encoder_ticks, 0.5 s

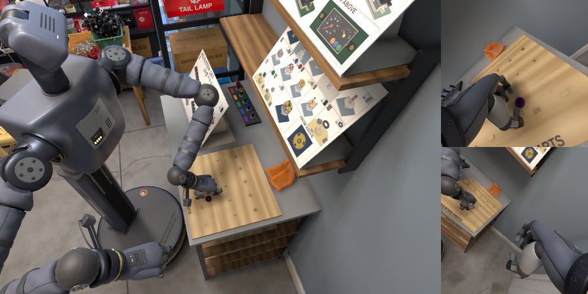R joints 37 77 -19 122 92 -74 -2, 442 -301 352, 0 0 -100, 76 65 0, 11, tips 17 28 107, 17 66 108, 6 43 74, -10 40 66, -21 39 60. L joints 72 13 -120 100 36 -88 138, 450 55 29, 0 0 -100, -86 -52 0, 21, tips 16 -22 107, 17 -72 108, 6 -43 74, -10 -40 66, -22 -39 60. Torso joints 789. Base. Camera 661 -401 1082, -19 55 -81, 95 31 -1
2467,2926,1827,3439,3097,1209,2029,11,17,28,107,17,66,108,6,43,74,-10,40,66,-21,39,60,2866,2194,682,3188,2457,1047,3614,21,16,-22,107,17,-72,108,6,-43,74,-10,-40,66,-22,-39,60,789,0,0,2048

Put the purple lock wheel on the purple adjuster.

2465,2927,1827,3439,3097,1212,2028,12,17,28,107,17,66,108,6,43,73,-10,40,66,-21,39,59,2809,2195,702,3143,2410,1055,3592,21,16,-22,107,17,-72,107,6,-43,73,-10,-40,66,-21,-39,59,790,0,0,2048
